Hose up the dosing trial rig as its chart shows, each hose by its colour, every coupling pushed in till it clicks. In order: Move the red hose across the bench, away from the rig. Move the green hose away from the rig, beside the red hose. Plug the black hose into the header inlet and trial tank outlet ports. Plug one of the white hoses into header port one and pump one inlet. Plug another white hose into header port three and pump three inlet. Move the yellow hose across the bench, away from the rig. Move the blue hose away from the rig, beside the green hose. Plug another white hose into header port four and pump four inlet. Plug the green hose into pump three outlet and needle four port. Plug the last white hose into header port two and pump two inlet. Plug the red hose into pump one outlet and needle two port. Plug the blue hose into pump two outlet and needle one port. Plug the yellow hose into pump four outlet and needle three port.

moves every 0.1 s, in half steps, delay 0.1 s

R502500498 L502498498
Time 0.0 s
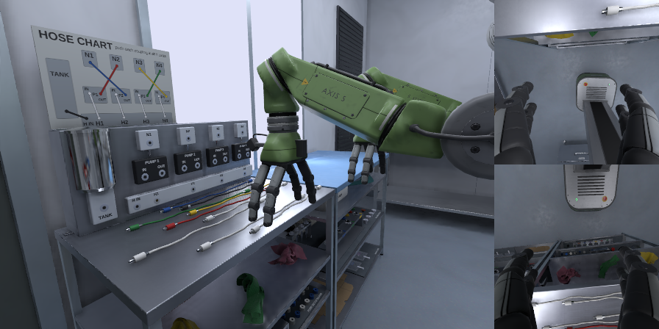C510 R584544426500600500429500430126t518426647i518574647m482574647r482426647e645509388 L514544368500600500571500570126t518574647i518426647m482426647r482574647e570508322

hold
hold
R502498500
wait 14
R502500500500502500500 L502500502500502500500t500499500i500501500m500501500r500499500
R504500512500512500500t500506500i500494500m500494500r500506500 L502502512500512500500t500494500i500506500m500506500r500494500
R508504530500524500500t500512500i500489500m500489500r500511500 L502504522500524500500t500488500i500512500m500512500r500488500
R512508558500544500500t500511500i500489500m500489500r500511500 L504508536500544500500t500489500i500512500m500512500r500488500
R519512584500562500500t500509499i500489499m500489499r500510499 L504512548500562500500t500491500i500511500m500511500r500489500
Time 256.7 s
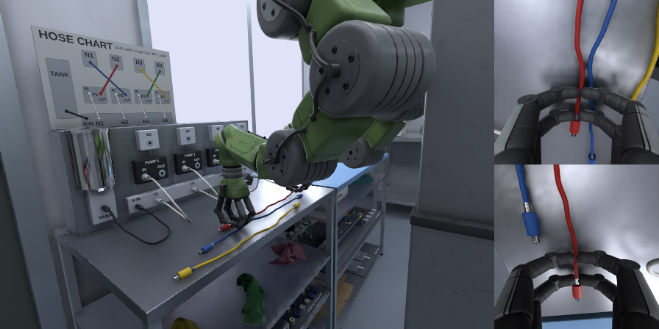C510 R546576499502600502429500571001t518490631i518508631m482509630r482490630e581528431 L484577422498600498577500437000t519512630i518496631m482491630r482510631e519517354

R448410480510480510500 L496426502504524504500
R414396473516470514500 L490422500504538504500
R396392471518462516500 L482424500504546506500m500510495r500489495
R392394471520458518500 L478428500504550508500t500494497
R406402469520456518500 L476434500500552508500
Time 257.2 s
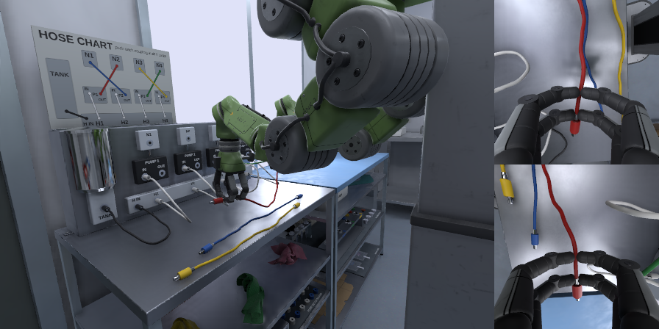C510 R526550494489598514415483549001t518490631i518508631m482509630r482490630e580522432 L481557423494600503554506416000t519512630i518496631m482491631r482509631e519511354

R432412462520456514500 L476440502498552510500m500511494
R494428450522456510500 L474450504494552514500
R544442442522456504500 L472462504490554516500
R524448440524456502500 L472466504488554518500
R474454442524456500500 L470468504486554520500
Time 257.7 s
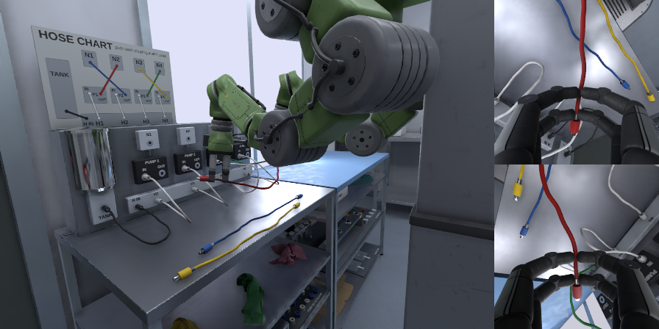C510 R519530481472592526405470506001t518490631i518508631m482509630r482490630e583518427 L473543424484599504505505400000t519512630i518496631m482491631r482509631e517509358

R442458448522456498500 L466470508486554520500
R430460458522456496500 L462472514486552518500
R424464482516460492500 L454474524486550512500
R420466513510464490500 L444478536484544506500
R418472543504470486500 L434486552482538500500
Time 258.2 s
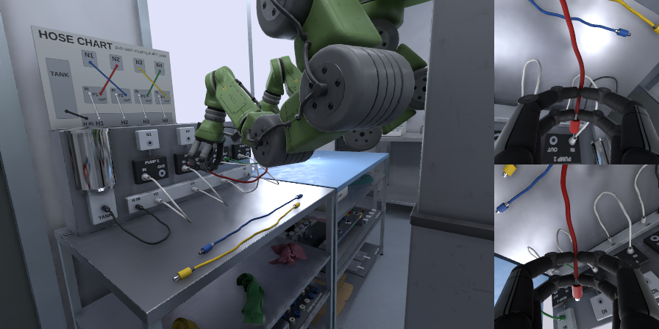C510 R502519472465589531410477463001t518490631i518508631m482509630r482490630e580514428 L462535429472596502457490410000t519512630i518496631m482491631r482509631e513510365

R422478561502476486500 L428496562480530492500
R438486558500484490500m500491495 L430512566476518486500
R454492544500492496500 L436526562472508484500
R470496528 L444534552476504486500i500511493
R484496516 L450536542484500490500
